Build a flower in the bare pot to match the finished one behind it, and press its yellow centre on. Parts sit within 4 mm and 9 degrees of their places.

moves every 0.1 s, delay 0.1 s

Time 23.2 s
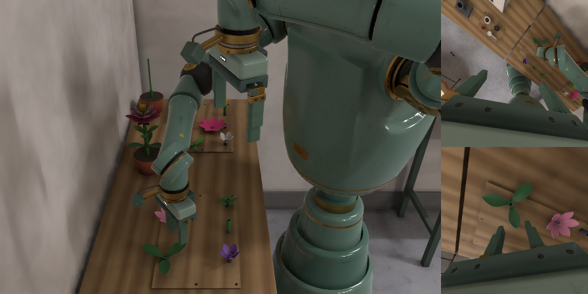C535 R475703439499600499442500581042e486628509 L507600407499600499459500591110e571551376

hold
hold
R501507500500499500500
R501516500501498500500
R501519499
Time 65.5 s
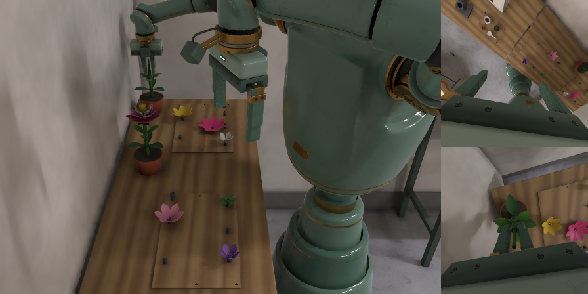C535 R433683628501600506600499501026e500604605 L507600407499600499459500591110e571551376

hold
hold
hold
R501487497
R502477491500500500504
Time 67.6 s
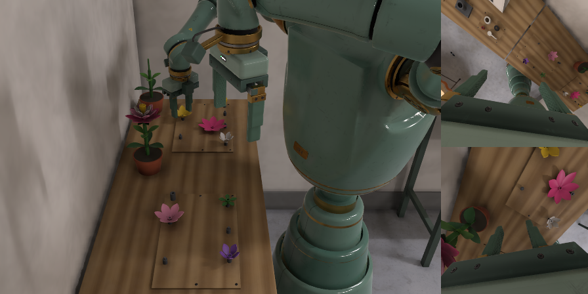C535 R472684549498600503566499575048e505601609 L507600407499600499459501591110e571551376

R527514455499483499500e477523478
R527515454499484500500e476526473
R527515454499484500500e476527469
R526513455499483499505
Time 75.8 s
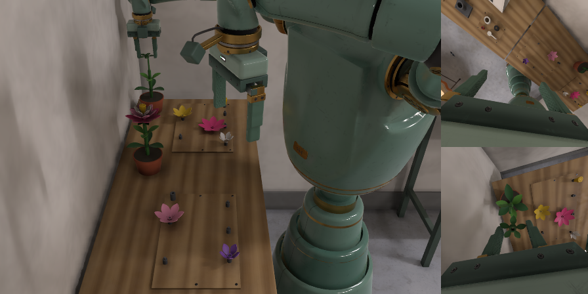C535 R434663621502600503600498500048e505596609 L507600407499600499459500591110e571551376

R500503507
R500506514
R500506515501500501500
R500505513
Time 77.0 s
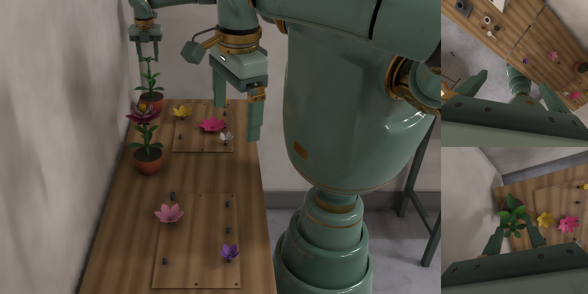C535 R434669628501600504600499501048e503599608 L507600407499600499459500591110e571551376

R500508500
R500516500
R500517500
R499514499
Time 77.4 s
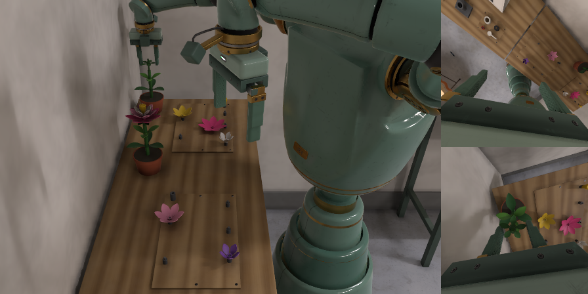C535 R434674628501600504600499501048e502601607 L507600407499600499459501591110e571551376

R500511500
R500508501500500500514
R500505501500500500510
hold
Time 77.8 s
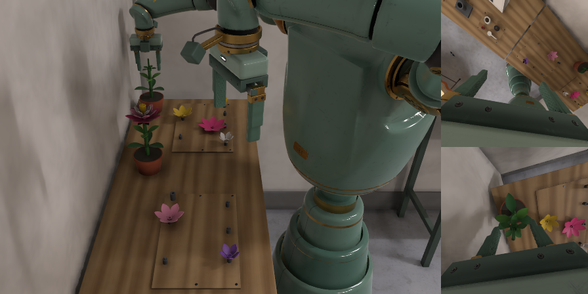C535 R434678628501600504600499500058e501603606 L507600407499600499459500591110e571551376

hold
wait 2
R500488497
R501479492500499500505
R507483481500498500500
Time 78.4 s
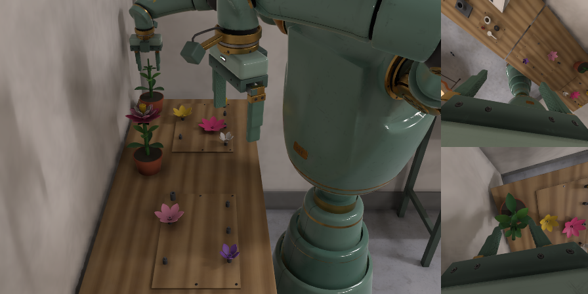C535 R433675627501600504600499501058e502600607 L507600407499600499459501591110e571551376

R515494470499497500507
R527507472499493500500
R537517478499489500508
R542522482499488500500
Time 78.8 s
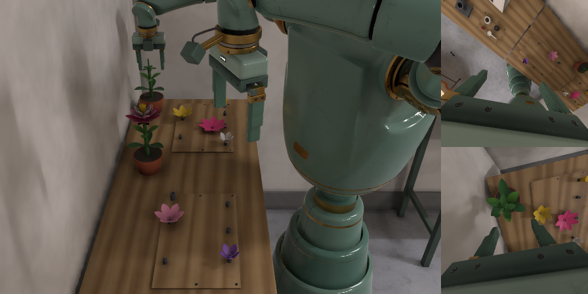C535 R442675616500600504600499509076e512593614 L507600407499600499459501591110e571551376

R543523483498488499507
R543522484498488499500
R543522484499488500508
R543522484499489500500e514493505
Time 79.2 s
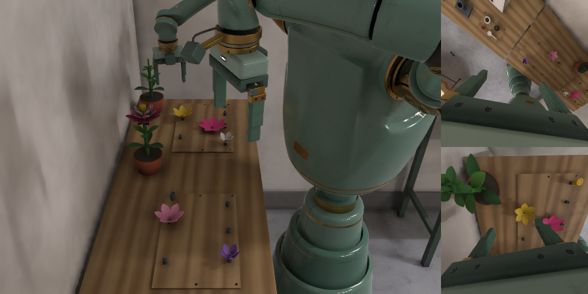C535 R460685608500600503596499527091e520585617 L507600407499600499459501591110e571551376

R543522483498489499508
R542521483498488500500
R543521483499488500507
R541521482499489500500
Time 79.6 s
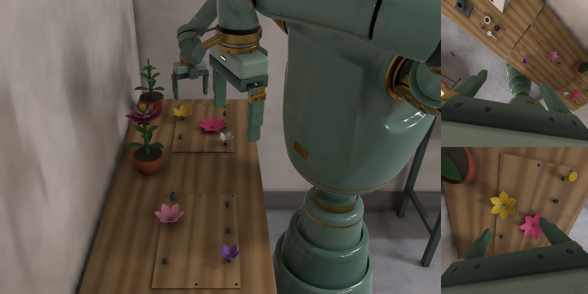C535 R478694600499600502590500544106e524583618 L507600407499600499459501591110e571551376

R539522483499489500504
R532519486499491499500
R524514490500493499500
R513507495
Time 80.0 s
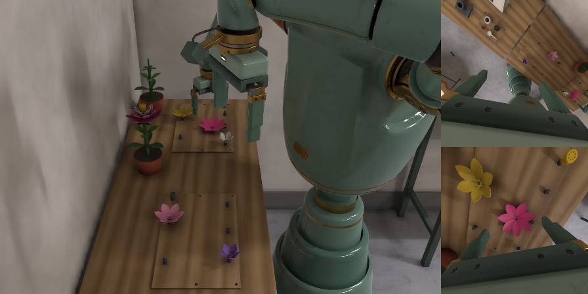C535 R493703592499600500582500557110e523585618 L507600407499600499459501591110e571551376

hold
R501499500
hold
R500501500
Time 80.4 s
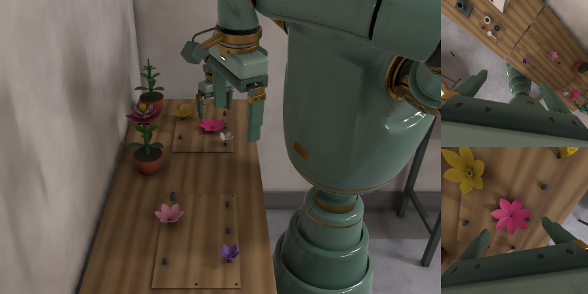C535 R496704592499600501581500558110e523585618 L507600407499600499459501591110e571551376

R499511501
R498520502
R498524501
R499523500
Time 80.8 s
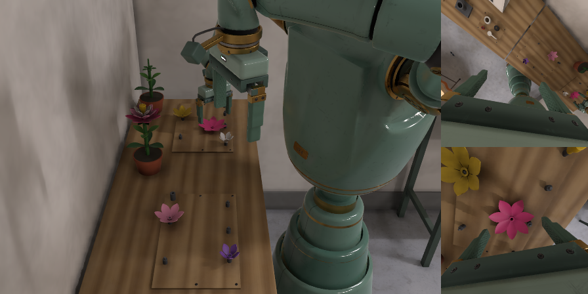C535 R495712592500600501581500558110e519590616 L507600407499600499459500591110e571551376

R500518500
R500513500
R501507500
hold
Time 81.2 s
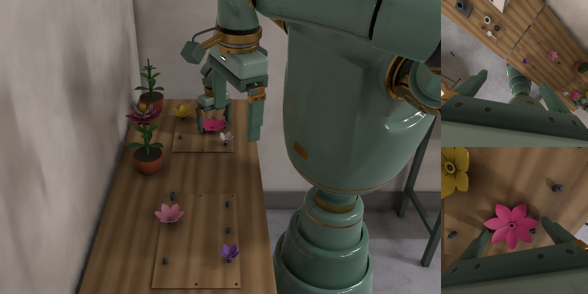C535 R495718592500600501581500558110e515595615 L507600407499600499459500591110e571551376

hold
R500499500499500500492
hold
hold
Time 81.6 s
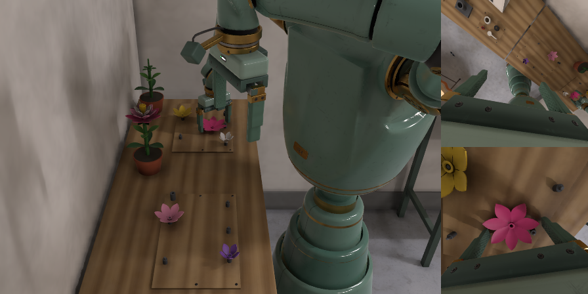C535 R495718592499600500581501558102e516595615 L507600407499600499459500591110e571551376

R500500500501500500492
hold
R500499500500500500492
hold
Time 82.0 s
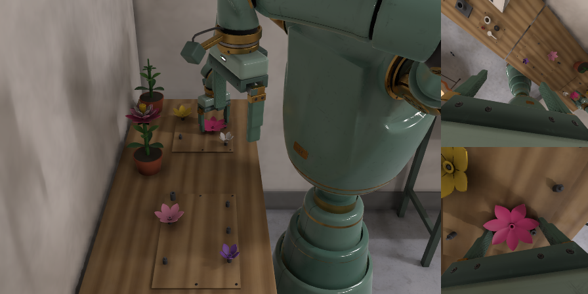C535 R495718592500600501581500558096e515595615 L507600407499600499459501591110e571551376

R501500500
R501499500
R500491499
R499482499
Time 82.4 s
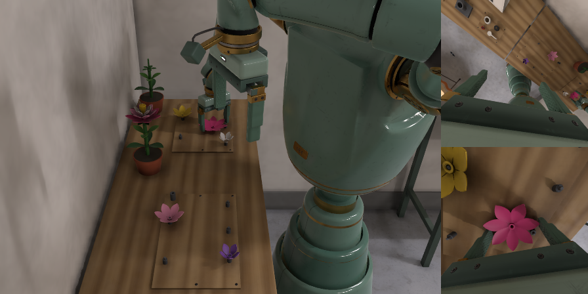C535 R495716592499600500581500558096e516594615 L507600407499600499459501591110e571551376

R500477500
R500477500
R500486500
R500496500
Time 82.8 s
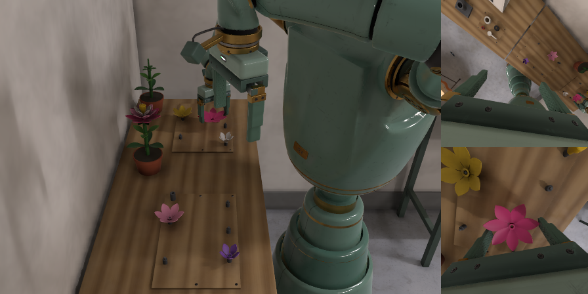C535 R495708592499600501581500558096e521587617 L507600407499600499459501591110e571551376

hold
hold
R491492502500503501500
R480483504500506501500
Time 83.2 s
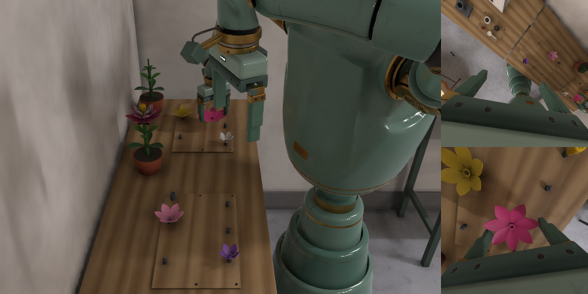C535 R493707592499600501582501557096e521587617 L507600407499600499459501591110e571551376

R471476506500508500500
R465472508500510500500e507495502
R462470509500511500500
R462469509500511500500
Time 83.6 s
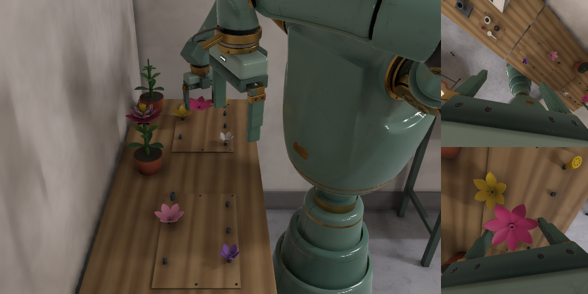C535 R478695596499600501590501544096e524584618 L507600407499600499459501591110e571551376

R463469509500511500500
R464470508500511500500
R463470509500512500500
R461470510500512500500
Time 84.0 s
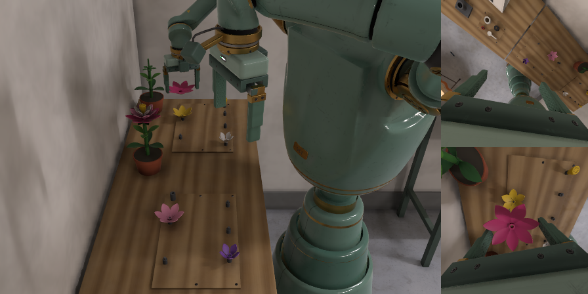C535 R462681601500600500596500528096e522585617 L507600407499600499459501591110e571551376

R461470510500511500500
R462469510501511500500
R464471511501513501500
R466474512501513501500
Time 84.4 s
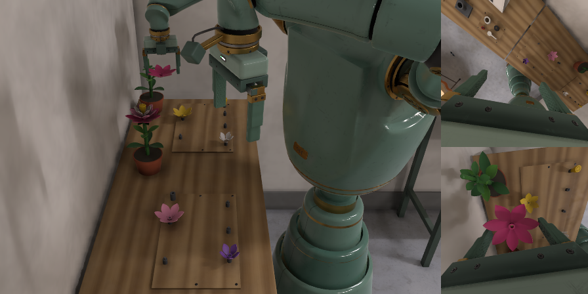C535 R445668606500600500600500510096e515589615 L507600407499600499459501591110e571551376

R472480514501509500500
R479487515500505500500
R486493516
R491497516
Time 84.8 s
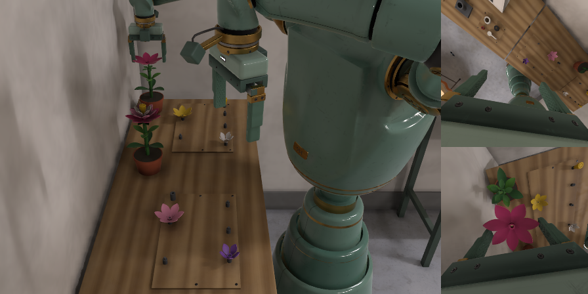C535 R436662613500600500600500500096e508594612 L507600407499600499459501591110e571551376

R496499510
hold
hold
hold
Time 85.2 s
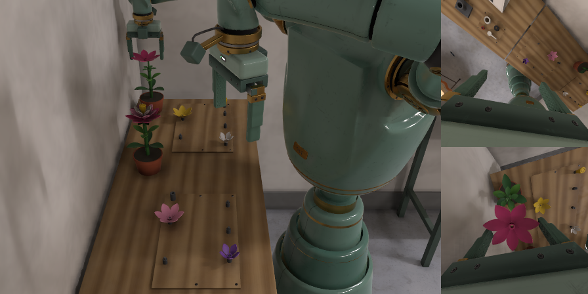C535 R435662615500600501600500501096e507595611 L507600407499600499459500591110e571551376

R500501507
R499502513
R500503515
R501503515501500501500
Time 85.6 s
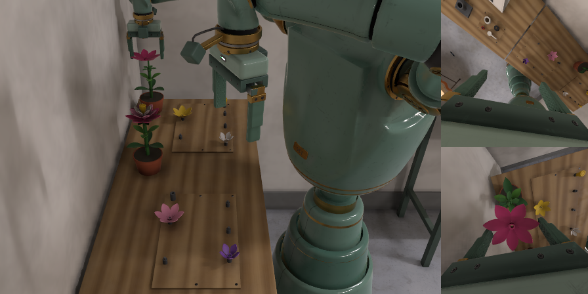C535 R434663619500600500600500501096e507596611 L507600407499600499459501591110e571551376

R500502516
R500501516
R500502515
R500503512
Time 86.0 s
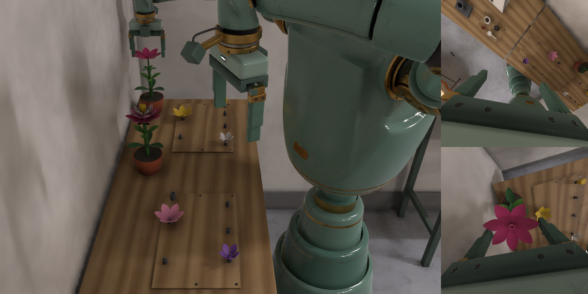C535 R435664626499600501600501501096e506597610 L507600407499600499459500591110e571551376

R500504506
R500505502
R500506501
R500505501
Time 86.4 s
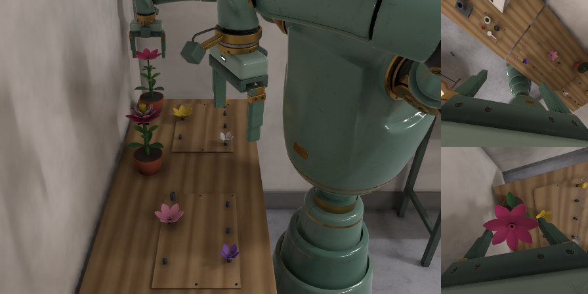C535 R434666628499600501600501501096e505598609 L507600407499600499459500591110e571551376

R500503501
hold
hold
hold
R501508500
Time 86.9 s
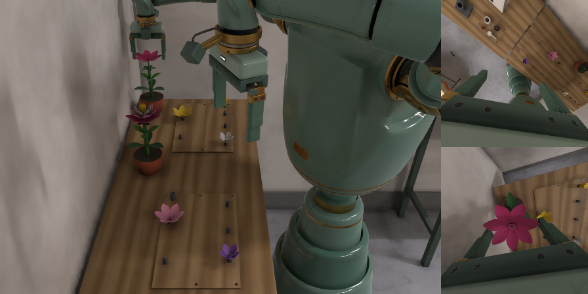C535 R434667628499600501600501501096e505598609 L507600407499600499459501591110e571551376

R502516500
R501516500
R500511501500500500514
R500506501500500500511
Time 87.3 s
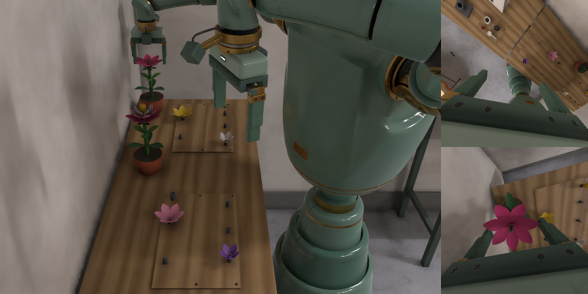C535 R435673628499600501600501501096e504600608 L507600407499600499459501591110e571551376

hold
hold
R501499500
hold
hold
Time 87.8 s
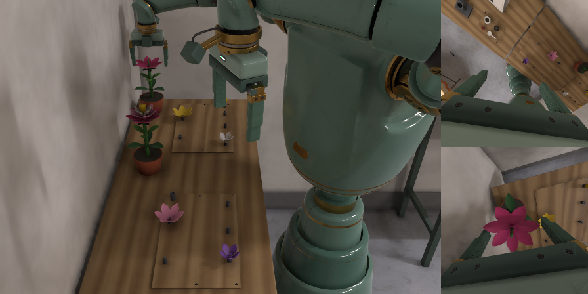C535 R435674629499600501600501501107e504600608 L507600407499600499459501591110e571551376

R501488495
R502477488
R508480473500498500500
R515489459500495500503
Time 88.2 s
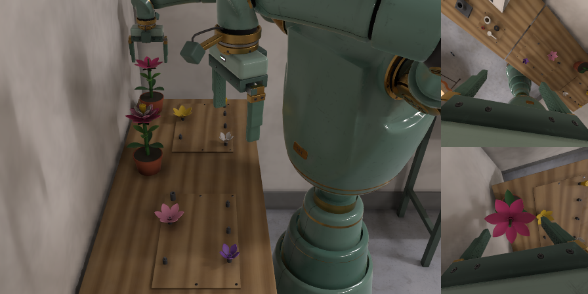C535 R436668622499600501600501502107e508596611 L507600407499600499459501591110e571551376

R523497454500490500500
R530502454500486500493e521482511
R534504455499485499500e520486509
R534503455499485499500
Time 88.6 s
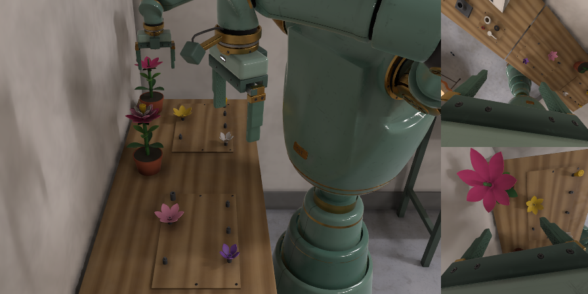C535 R447667602498600502598501520103e517588615 L507600407499600499459501591110e571551376

R534502454499485499500
R535502454499485499496
R535503454499485499500
R534504454499485499500
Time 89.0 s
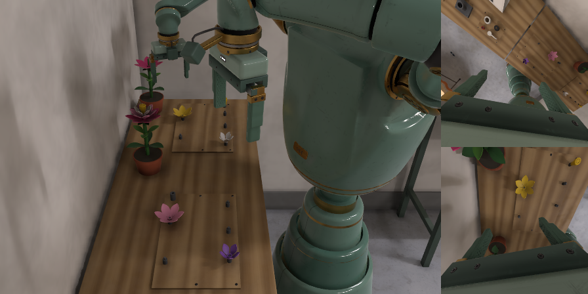C535 R462669581498600502591501541099e521584617 L507600407499600499459501591110e571551376

R532504453499485499500
R531503452499485499496
R528503450500484500500
R525505449500484500500
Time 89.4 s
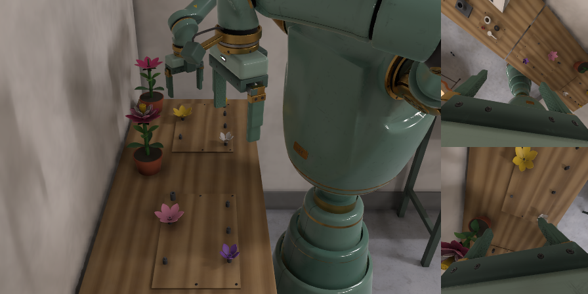C535 R475670560498600501579501561095e516587615 L507600407499600499459501591110e571551376

R519509448499484499500
R512512447499484499496
R504514447500484500500
R498515448500485500500e463541462
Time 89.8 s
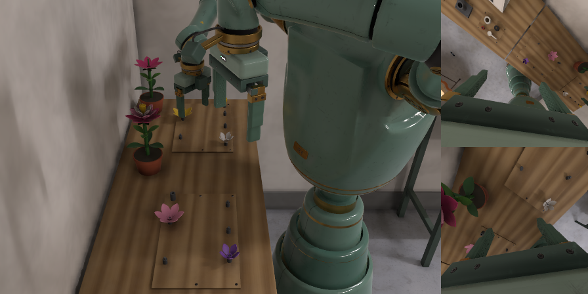C535 R480675537499600501562500579091e501605606 L507600407499600499459501591110e571551376

R494517448500485500500
R492518449500485500497
R493519449499485500507
R493519449499485500500
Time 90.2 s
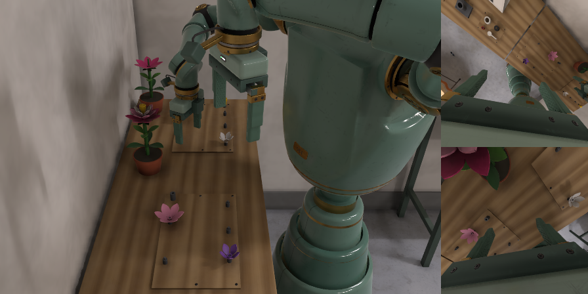C535 R476683514499600501542500591088e487619586 L507600407499600499459501591110e571551376

R493518449500485501500
R493517449500486501496
R492517449499486501500
R492517449499485500500
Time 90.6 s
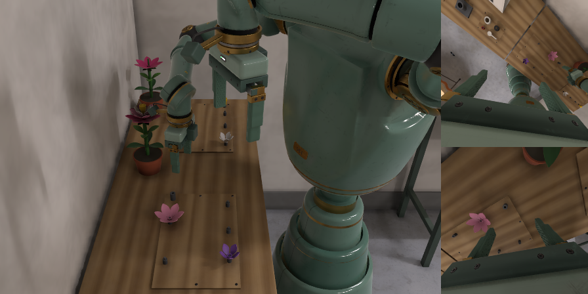C535 R473691491499600501521499598084e480627564 L507600407499600499459501591110e571551376

R493517450499485500500
R493516452499486501500
R495513461499489501500e498498460
R496509471499492500503e498494470
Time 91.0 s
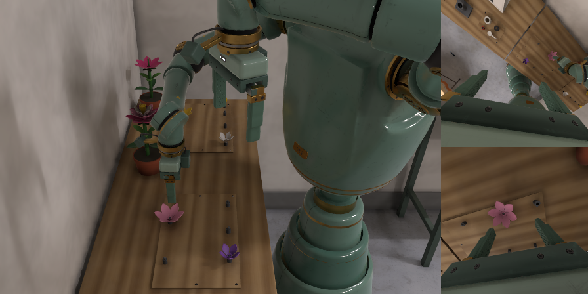C535 R470698471499600501500499600084e478629543 L507600407499600499459501591110e571551376

R497504485499496500500
R499501496499499500494
hold
R500500501
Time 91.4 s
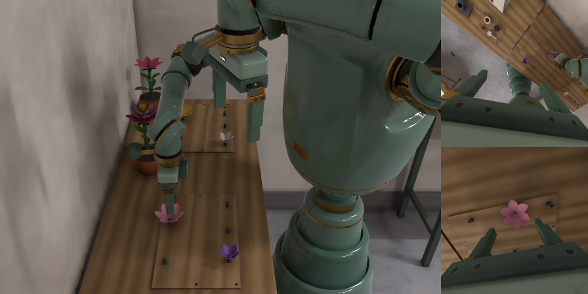C535 R469699467499600500497500600081e477628539 L507600407499600499459501591110e571551376

hold
hold
hold
R496510502
R493521503
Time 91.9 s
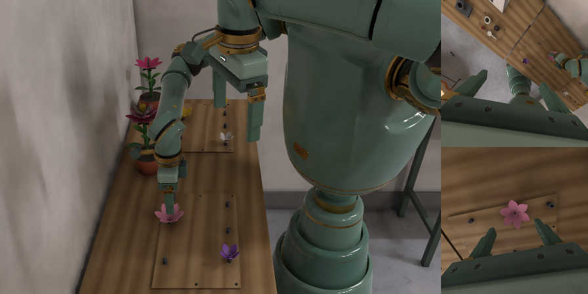C535 R468701467499600500497500600081e478629539 L507600407499600499459500591110e571551376

R494524504
R497522503
R499518501
R499514500
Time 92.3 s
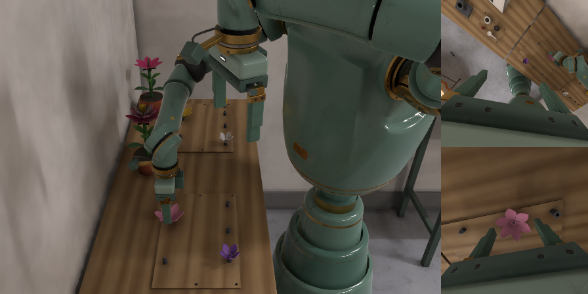C535 R467711468499600500497500600081e480633538 L507600407499600499459501591110e571551376

R500507500
hold
hold
R500500501500500500492
hold
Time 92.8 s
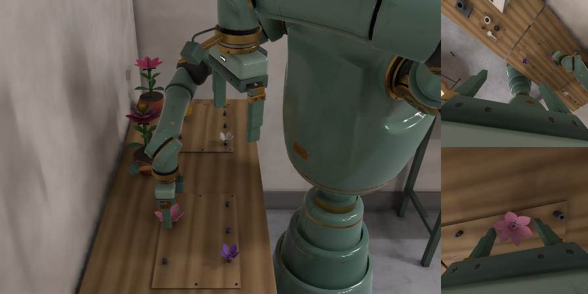C535 R466713468499600500497500600081e481634537 L507600407499600499459500591110e571551376

hold
R500499500500500500492
hold
R500499500500500500492
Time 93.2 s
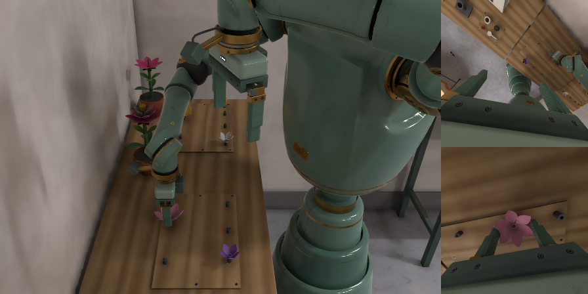C535 R466713468499600500497500600066e481634537 L507600407499600499459500591110e571551376

hold
hold
R501498500
R501491500
R501482500
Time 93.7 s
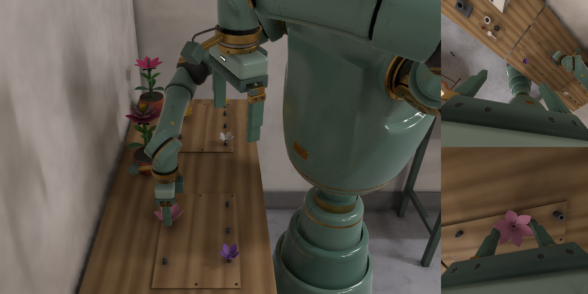C535 R467712468499600500497500600065e480634537 L507600407499600499459500591110e571551376

R501476500
R501476500
R500485500500500500500
hold
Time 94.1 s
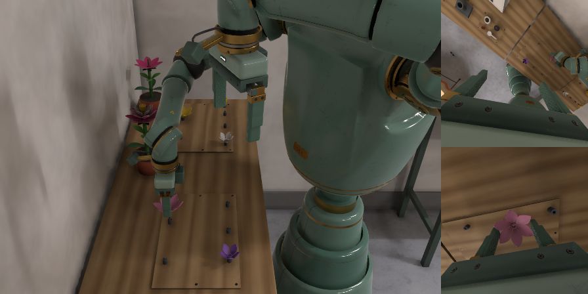C535 R466703468499600500497500600065e478629539 L507600407499600499459500591110e571551376

hold
R503494513500503500500
R505487527500508500500
R507483538500512500500
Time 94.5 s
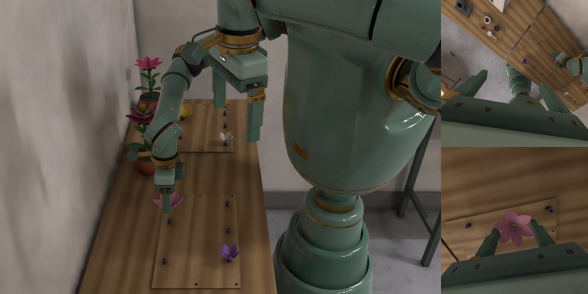C535 R467701472499600500500500600065e477628546 L507600407499600499459500591110e571551376

R508482547501514499500
R508479551501514499500
R507477553501515499500
R507479553502515499500
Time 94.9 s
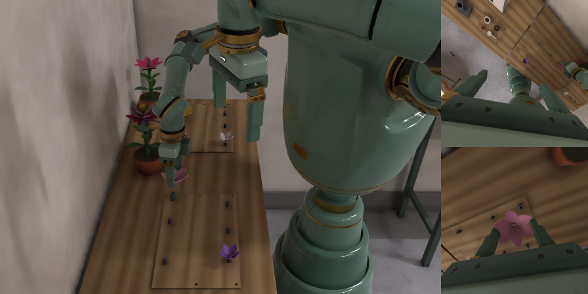C535 R470692492498600500521500598065e479623567 L507600407499600499459500591110e571551376

R508480551502515499500
R509479550501515499500
R509478549501515499500
R510477548502515499500
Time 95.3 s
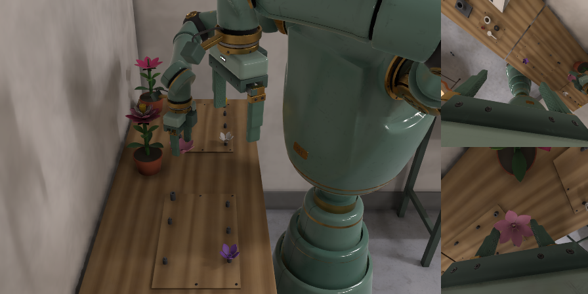C535 R474683514499600501542499591065e487615588 L507600407499600499459500591110e571551376

R510477549502515500500
R507479551501515500500
R503480553501516499500
R497482552501517499500
